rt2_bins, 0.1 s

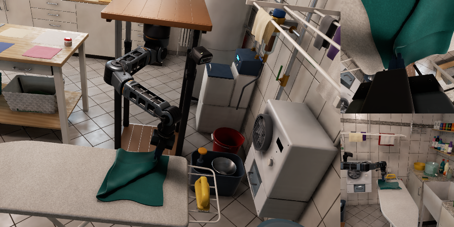R 917 79 936, -1 -16 -99, -5 -99 16, 3. Camera 1822 78 1769, -83 3 -55, -4 99 11

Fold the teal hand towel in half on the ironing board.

0 128 133 124 114 128 128 254
